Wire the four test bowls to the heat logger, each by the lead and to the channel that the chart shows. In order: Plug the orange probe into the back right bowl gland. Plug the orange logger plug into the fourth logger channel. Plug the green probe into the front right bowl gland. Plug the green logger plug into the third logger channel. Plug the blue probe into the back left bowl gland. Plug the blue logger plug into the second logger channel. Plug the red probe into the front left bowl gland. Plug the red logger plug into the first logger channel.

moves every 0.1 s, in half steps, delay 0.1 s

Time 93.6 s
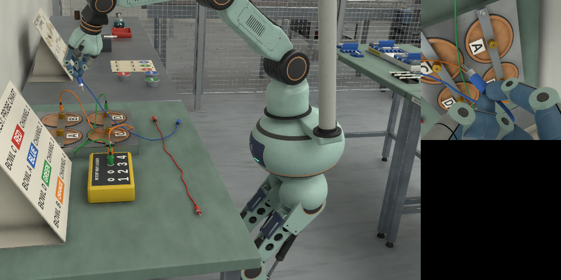C523 R407611615465590524424457550013t500528602i508499642m493499642e506550641

R433568539518502524500
R452590528518502524500
R472602516516502525500
R487592506513500521500
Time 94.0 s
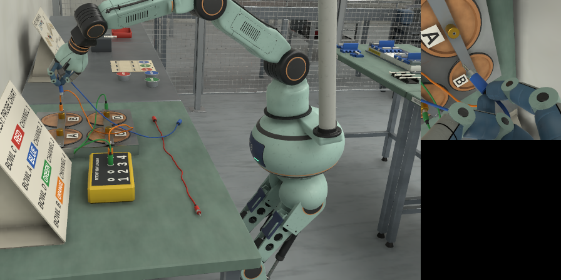C523 R392624624450579535434439544013t500528602i508499642m493499642e500557640

R494580502510500515500
R497560500507500508500
R500542500503500503500
R500520500
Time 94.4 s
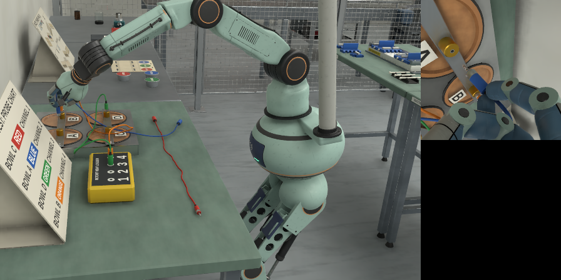C523 R390639626443571541441429540013t500528602i508499642m493499642e498563638

hold
hold
hold
hold
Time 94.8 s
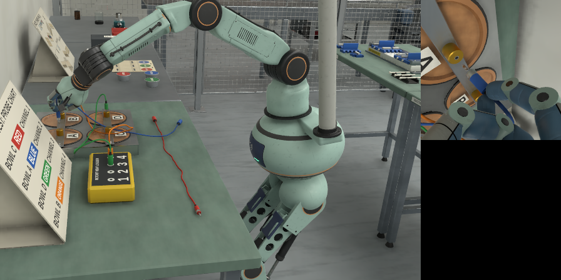C523 R390643625442570541442429539013t500528602i508499642m493499642e497564637

R501502502501500502500
R501508502503500503500
R501510502504500505500
R501512502505500506500
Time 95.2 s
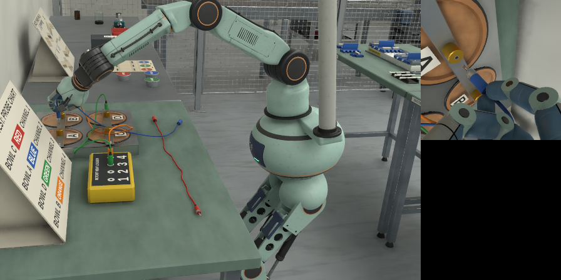C523 R390643626441569542443428539013t500528602i508499642m493499642e497564637

R501512502507500505500
R501512502507500505500
R501512502504500505500
R500510500
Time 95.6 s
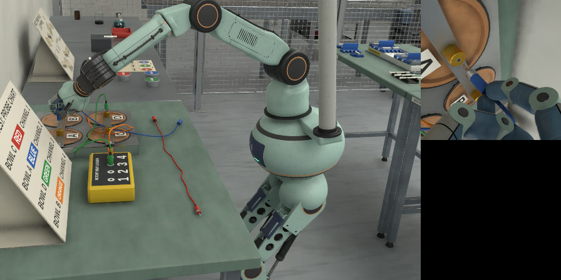C523 R390645626439566544445425536013t500528602i508499642m493499642e497565636

R500508500
R500508500
R500508500
R500508500
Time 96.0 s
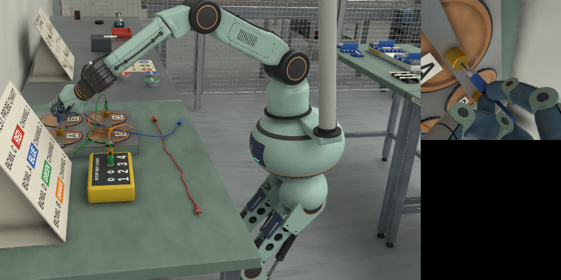C523 R390648626438564545446423535013t500528602i508499643m493499642e496566636

R500508500
R500510500
R500500500
hold
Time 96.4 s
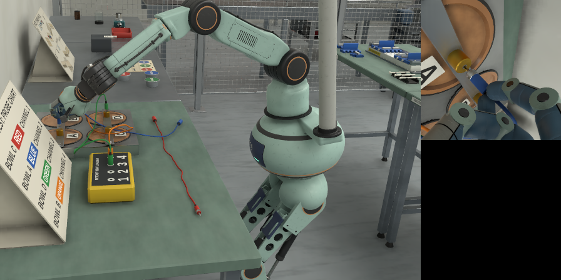C523 R390649626438564545446423535013t500528602i508500643m493499642e496567635

hold
hold
hold
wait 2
R500504497503500500500
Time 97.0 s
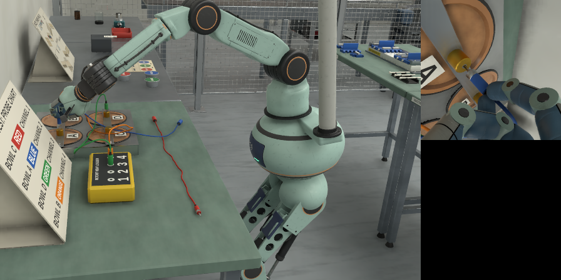C523 R390648626438564545446423535013t500528602i508500643m493499642e496566636

R502508496504500502500
R503512497504500502500
R502514499
R500516500
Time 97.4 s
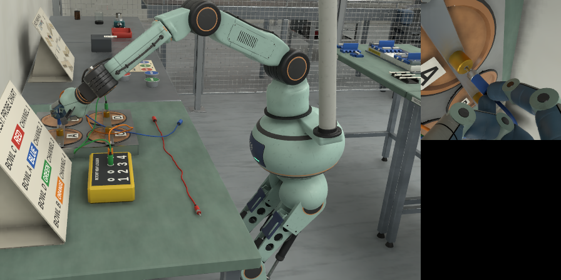C523 R391649626437562546447422533013t500528602i508500643m492500643e496567635

R500516500
R502518499
R502520499
R501522502
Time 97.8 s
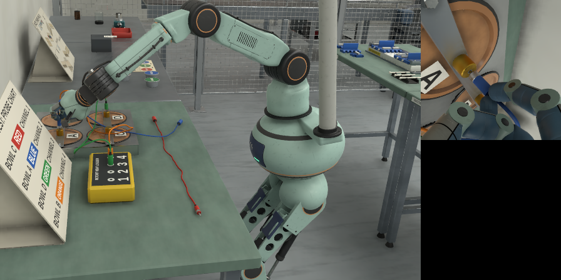C523 R391651625437562547448422533014t500528602i507503643m492502643e496568634

R500524503
R498524501t500500499i483492489
R498522501t500500498
R497518503
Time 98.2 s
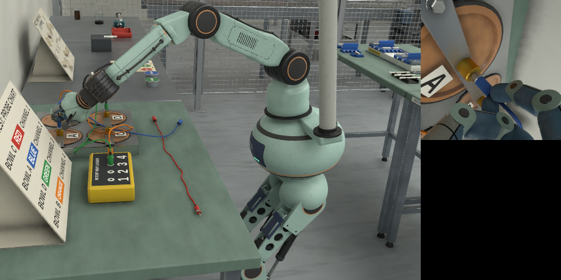C523 R391652625437562547448421533015t500528602i507505643m492504643e496569634

R495512504
R494508505t500500501
R494504505
R495500507
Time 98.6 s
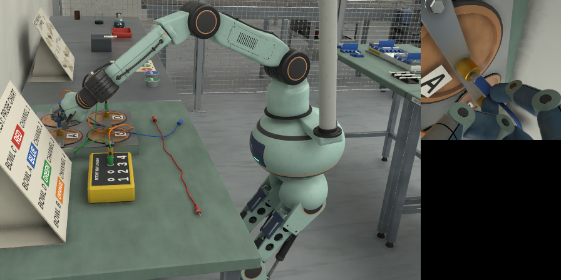C523 R391652625437562547447422533014t500528601i507504643m492503643e496569634

hold
hold
hold
hold
Rt500500499i495499497m504500498
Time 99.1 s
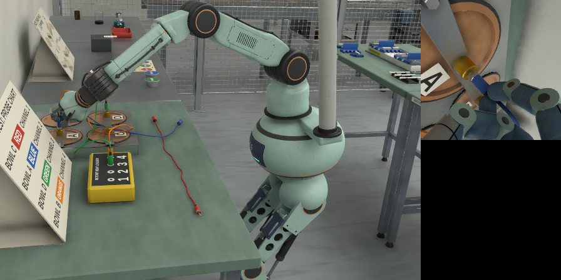C523 R391652626437562546447422533013t500528601i508501643m492501643e496569634

Ri508505499m492505499
hold
Rt500500501i508505499m492505499
Ri509506502m492505502
R500498500t500500502i503503504m497503504
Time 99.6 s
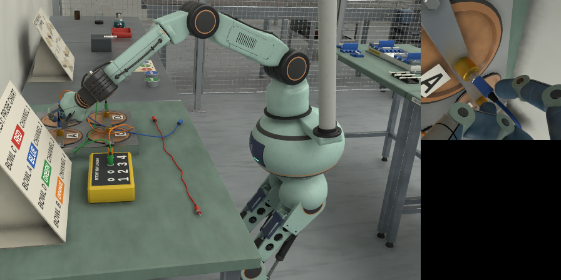C523 R390652626437562547447422533025t500528601i515506642m485505641e495569634

Ri499502504m501502504
Ri497500503m503501503
hold
Ri498500501
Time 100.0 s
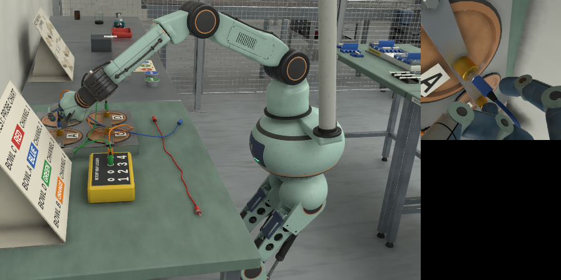C523 R390652626437562547447422533027t500529603i516508646m484508646e495569634

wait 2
R505482496
R510462494502496496500
R516444494505488485500
R520432496508482475500
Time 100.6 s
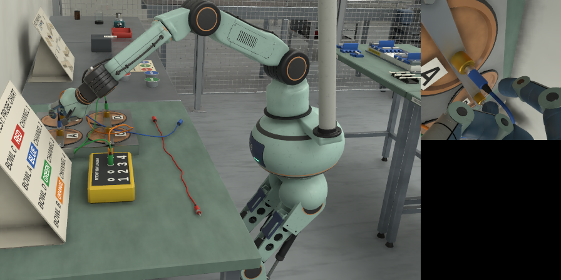C523 R391648625437563546446422532026t500528603i515509647m485508646e497566635

R524430498509480471500
R530428501509478471500
R533432508509478471500
R536434514509478471500
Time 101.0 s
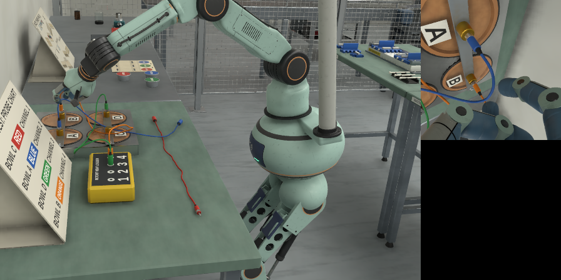C523 R397633625444571542428433518026t500529603i515509647m485508646e502555638

R542442522511478470500
R548448528511478470500
R554460533511480472500
R560470536511480472500
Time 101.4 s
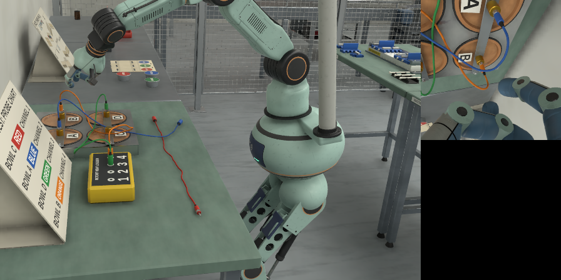C523 R405622628452578539415447502026t500528603i515509647m485508646e509545644

R562480539511480470500
R562484539511478470500
R562488539511478470500
R564492540509480471500
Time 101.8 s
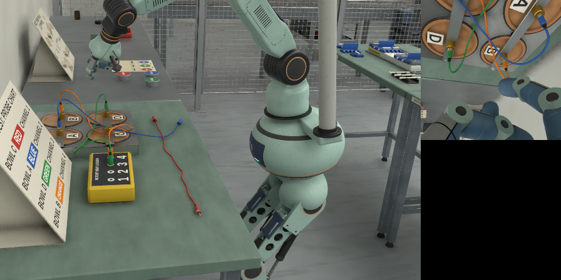C523 R419615637464585539407469481026t500528603i515509647m485508646e517536650

R564496540511480470500
R564498540511480470500
R564500540512480471500
R565502539511480472500
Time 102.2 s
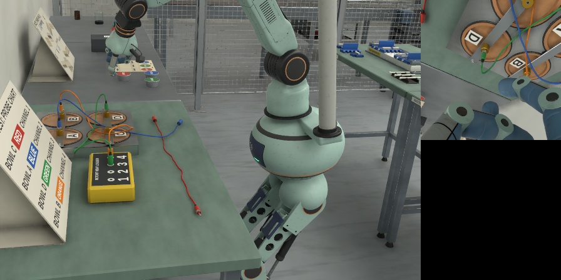C523 R434614646476588540407491464026t500529603i515509647m485508646e524530655

R565504539509480471500
R564506540511478470500
R562510539511478470500
R562514536512480471500
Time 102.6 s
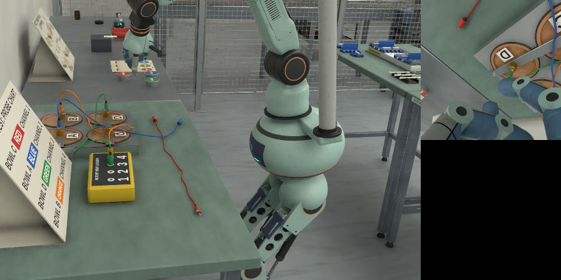C523 R448615655487589544415513450026t500528603i515509647m485508646e531526658

R562518536512480471500
R561524537511478470500
R557532536509478471500
R551542532511480472500
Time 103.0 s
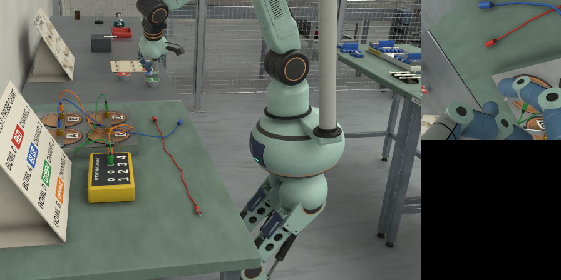C523 R462618663498586550429535438026t500529603i515509647m485508646e535524661

R545550528511480472500
R539560524511478470500
R531566521511478470500
R526568518511480472500
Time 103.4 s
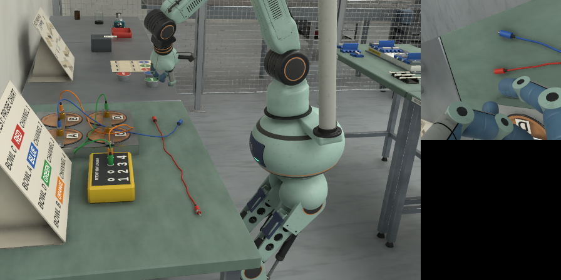C523 R473629670508581558449553432026t500528603i515509647m485508646e532525660

R521570516511480472500
R517572514509478474500
R512568511509482477500
R507560508507486481500
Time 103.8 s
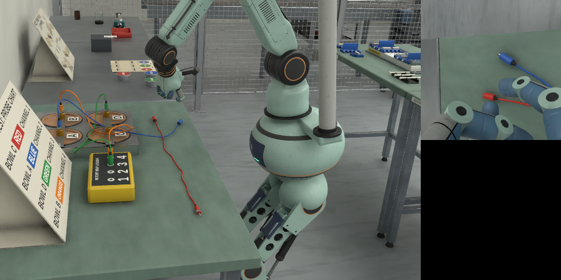C523 R478644673514574565473567430026t500529603i515509647m485508646e522532655

R502548506502492490500
R503538503500496497500
R503520503
R501508502
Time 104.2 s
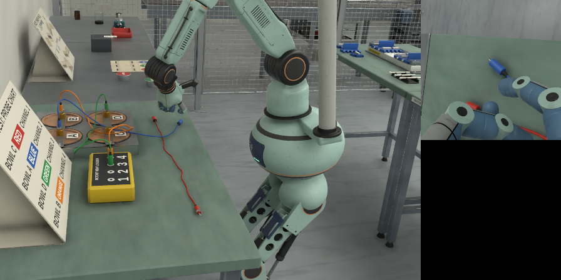C523 R479654675516571569484571431026t500528603i515509647m485508646e514538652

hold
hold
R502508511
R504520523
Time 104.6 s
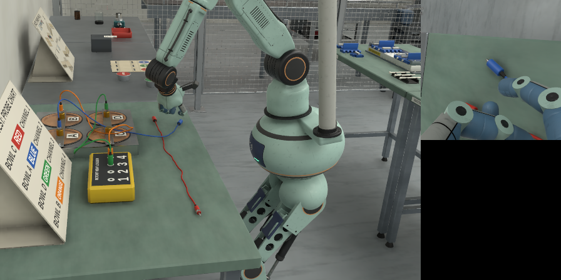C523 R479656675516571569484571431026t500528603i515509647m485508646e513539651

R503536534
R503546537
R505546530
R503538519500498503500
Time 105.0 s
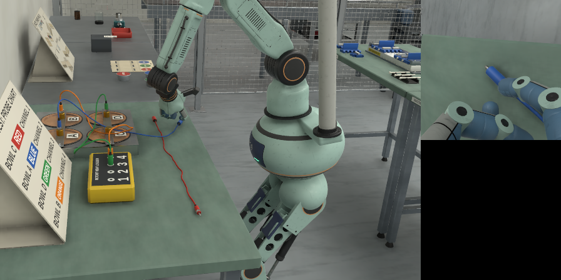C523 R480664683516571569484571431026t500529603i515509647m485508646e509542653

R502528509
R500522503
R498516501
R500512500
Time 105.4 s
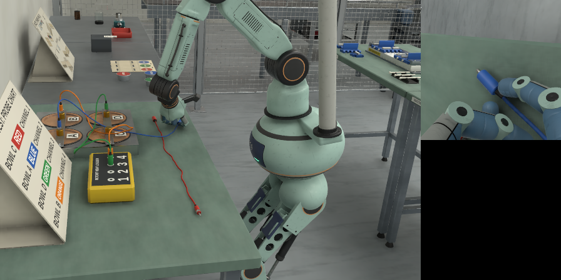C523 R481670684515571569484571431026t500528603i515509647m485508646e505546653

R500510500
R500510500
Ri501504501m500502501
Ri502507502m500505503
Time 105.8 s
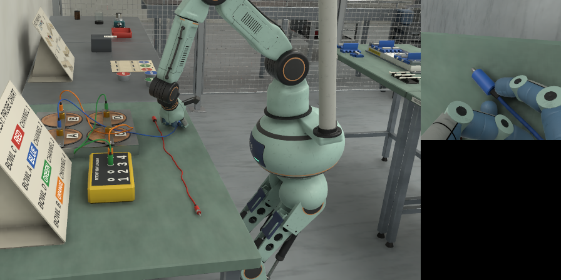C523 R480672684515571569484571431024t500529603i514505646m485506645e504547653

Ri503511503m500508504
Ri504515503m500511504
Ri491504501m510502501
Ri480494489m520494489
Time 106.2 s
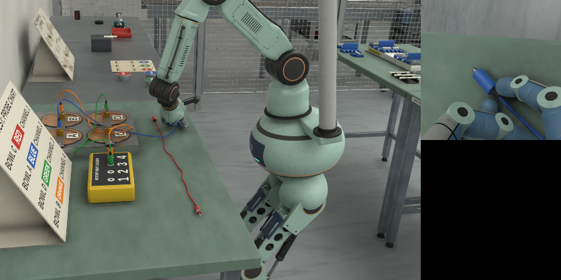C523 R480672684515571569484571431023t500528603i515507646m487506647e504547653

Rm518494489
Ri488497492m513497492
Ri488501494m513500493
hold
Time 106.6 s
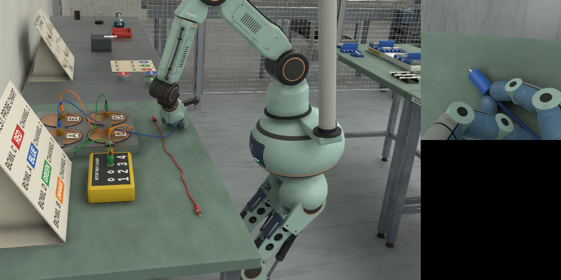C523 R480673684515571569484570431015t500528603i509503644m492502644e504548653

Rt500500499
hold
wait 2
R499490496
R499476490
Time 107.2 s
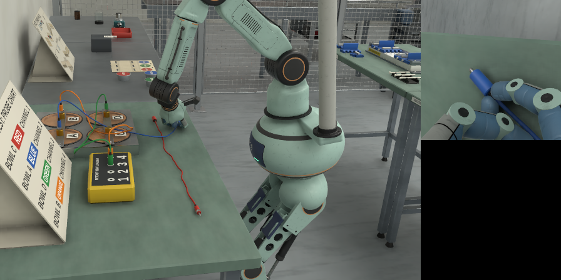C523 R480672684515571569484570431015t500528602i509504644m492503644e504547653

R498458486497506505500
R496442480492510512500
R493422474490516519500
R494404468488522523500
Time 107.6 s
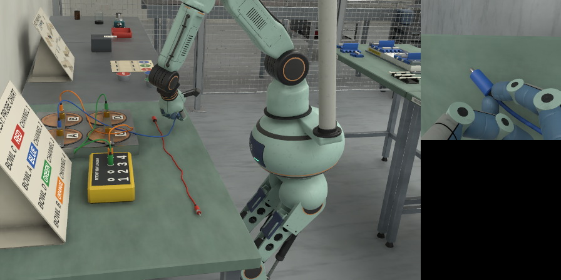C523 R479662680514575565476566429015t500528602i509504644m492504644e510541654

R493398464485522526500
R492396462485522526500
R490398464485522526500
R487398461485524526500
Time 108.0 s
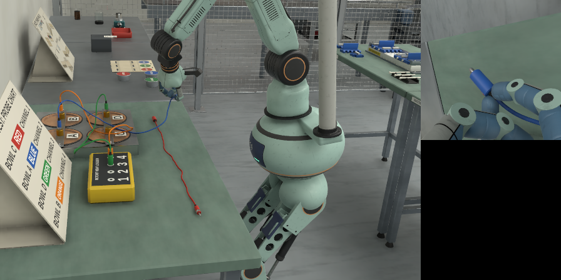C523 R477640672508583555452552429015t500528602i509504644m492504644e528527659

R487404454485524526500
R483412441485522526500
R477426427485522526500
R474442417485524526500
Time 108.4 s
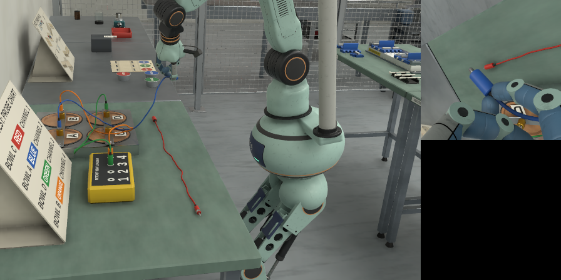C523 R474620660499589545432532434015t500528602i509505644m492504644e543521663

R472456408485524526500
R470466404487522527500
R469478400487522527500
R468486398485522526500
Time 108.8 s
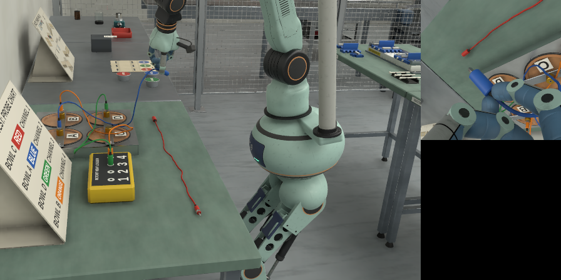C523 R467610640487592537417510445015t500528602i509505644m492504644e544520662

R467492397485522526500
R467498397485522529500
R468502395485522529500
R468504395484520527500
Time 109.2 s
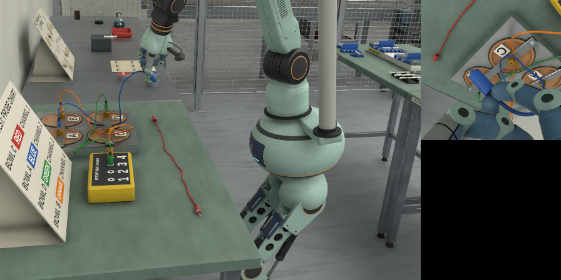C523 R460609617474592530409488460015t500528602i509505644m492504644e539523654

R468508395484520527500
R467510397485522529500
R467514397485522529500
R468520395485522529500
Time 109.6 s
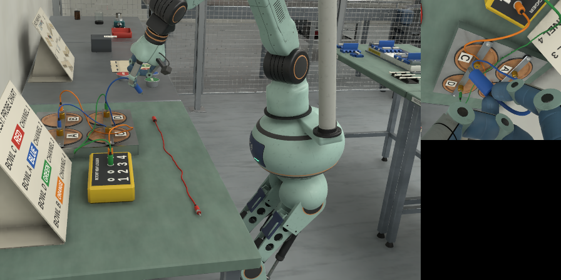C523 R454609597463589526408468476015t500528602i509505644m492504644e534529643

R468528398485522529500
R469540403485520529500
R474562417485520529500
R478584434486522530500
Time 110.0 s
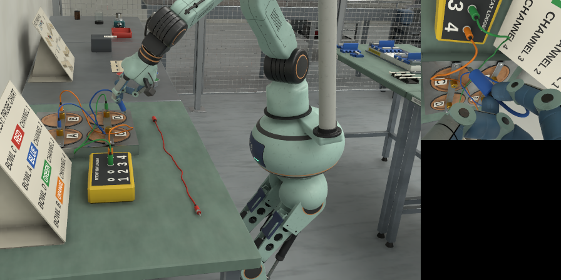C523 R446616573448582524416447498015t500528602i509505644m492504644e528539628

R485600455486522530500
R491606471485520529500
R494596484487516525500
R496580493492512518500
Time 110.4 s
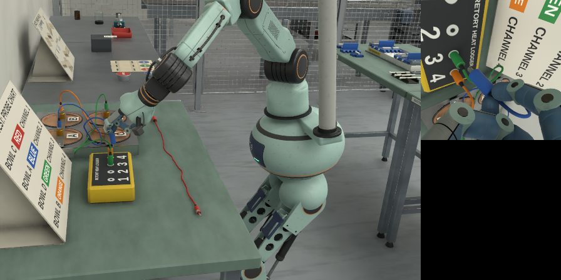C523 R443637564436572526429431518015t500528602i509505644m492504644e524551616

R499560498495506510500
R500542500
R500520500
hold
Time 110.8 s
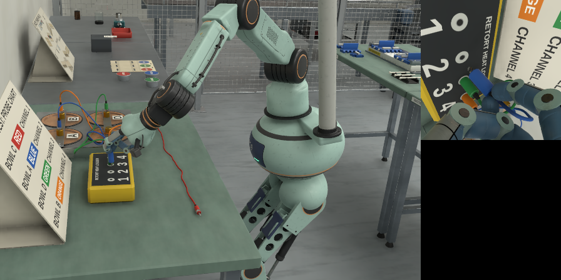C523 R443648563433569526435428523015t500528602i509505644m492504644e523558611

hold
hold
R500504500503500503500
R502508499507500508500
R502510496508500509500
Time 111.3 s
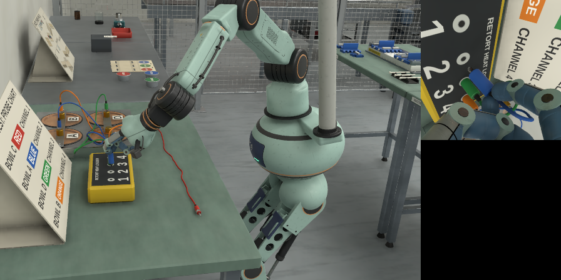C523 R443649563432569526435427522015t500528602i509505644m492504644e523559611

R503510495511500509500
R502512496508500509500
R500510497504500505500
R500510500501500502500
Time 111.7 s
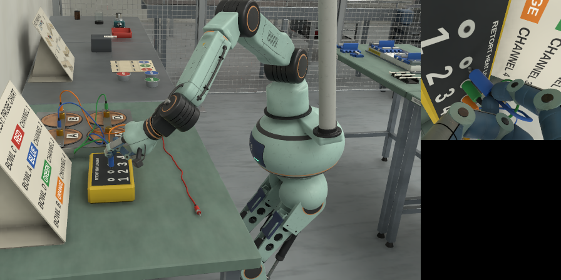C523 R443651562428562530440422518015t500528602i509505644m492504644e523563607

R500508500
R500508500
R500508500
R500508500
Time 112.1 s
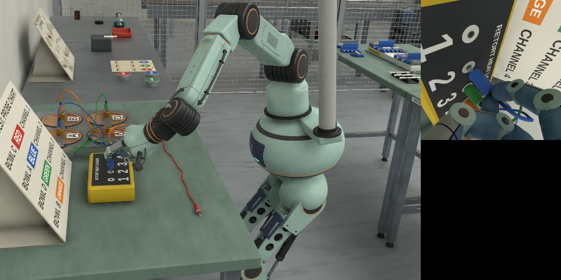C523 R443653562427561531441421517016t500528602i509505644m492504644e523564606

R500506500
R500500500
hold
hold
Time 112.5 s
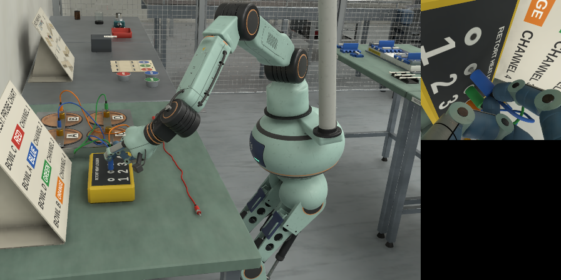C523 R443653562427561531441421517016t500528602i509506644m492505645e523564606

hold
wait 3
R500504500
R500508500
R502512499
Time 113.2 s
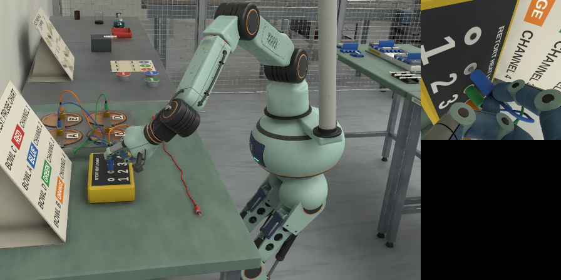C523 R443653562427561531441421517016t500528602i509506644m492505645e523564606

R502514499
R502516499
R502518499
R502520499
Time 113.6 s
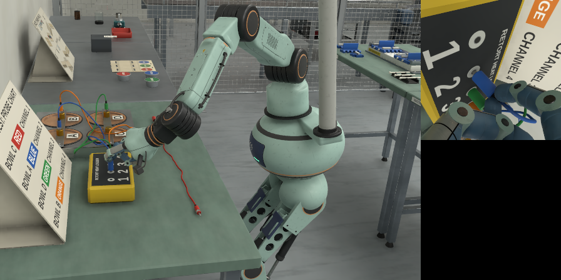C523 R444655562427561531441421517019t500528602i509509644m492508645e523565606

R500522500
R500524500t500500498
R498522501t500500499m513492492
R498516501i488492493
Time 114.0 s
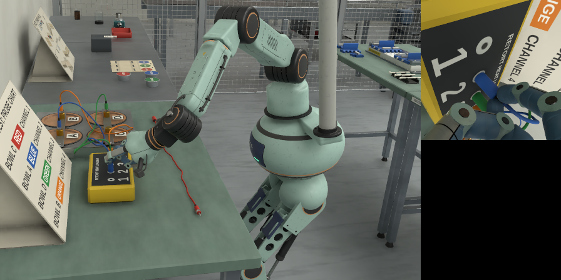C523 R444656562427561531441421517021t500528602i509511644m492510645e522566605

R497510503i488492494
R494504502t500500501m513491492
R493502504t500500502m513492493
R495500504
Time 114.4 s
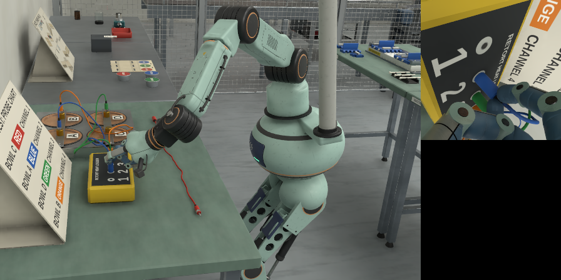C523 R444656562427561531441421517020t500528601i509510644m492509645e522566605

R497500503
R497502503
hold
hold
